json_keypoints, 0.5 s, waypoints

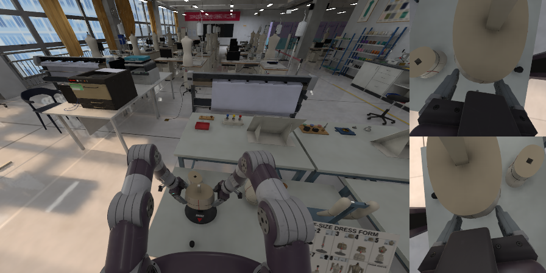R 453 -45 186, 4 47 -88, 100 -8 1, 79. L 465 129 185, -2 -48 -87, -100 7 -2, 83. Base. Camera 30 2 978, 79 2 -62, 3 -100 0
{"right": {"points": [448.0, -101.9, 291.5, 403.4, -41.5, 185.6, 502.4, -48.9, 186.1]}, "left": {"points": [467.6, 186.8, 289.5, 414.0, 132.3, 183.8, 516.3, 125.1, 185.3]}, "base": [0.0, 0.0, 0.000]}

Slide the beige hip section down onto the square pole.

{"right": {"points": [448.6, -96.2, 250.8, 405.1, -34.1, 146.1, 501.2, -40.7, 146.5]}, "left": {"points": [467.2, 182.2, 249.4, 414.8, 125.5, 145.2, 513.0, 118.3, 146.2]}}
